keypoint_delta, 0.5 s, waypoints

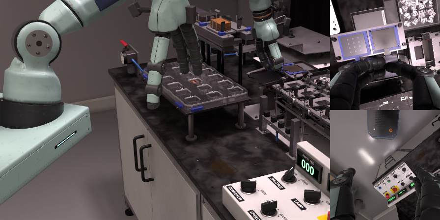R -2 389 980, 0 100 0, 43 0 90, 152, tips 0 -92 177, 15 90 178, -15 90 178. L 332 628 1656, 23 97 1, 21 -3 -98, 0, tips 0 12 158, 15 -8 159, -15 -10 160. Camera 682, -2 42 91, 100 5 0

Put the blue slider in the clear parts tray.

R500500500 L475495490500500500500500500t500497499i500500500m500503498
